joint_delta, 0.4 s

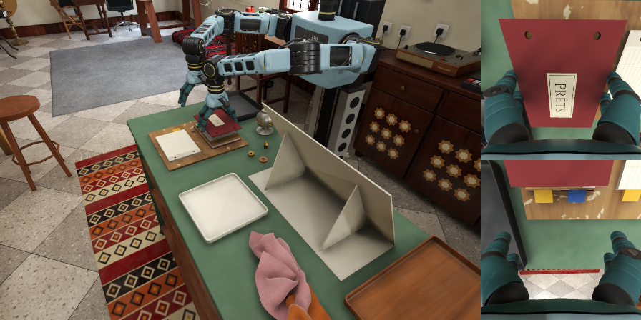R joints 97 33 -101 81 -83 84 -135, 545 -160 90, 0 0 -100, 100 4 0, 112, tips 19 -77 124, 19 77 124, -19 77 124, -19 -77 125. L joints 100 8 -111 68 -73 76 59, 535 16 65, 0 0 -100, 100 4 0, 112, tips 18 71 127, 19 -69 129, -19 -69 129, -19 71 128. Torso joints 623. Base. Camera 890 887 621, -36 -70 -62, -89 46 0

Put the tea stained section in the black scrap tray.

R500500499500500500500500t500500500i500499500m500500500r500500500 L617631542693539570558497t500492504i500515505m500516505r500485505 B500500500
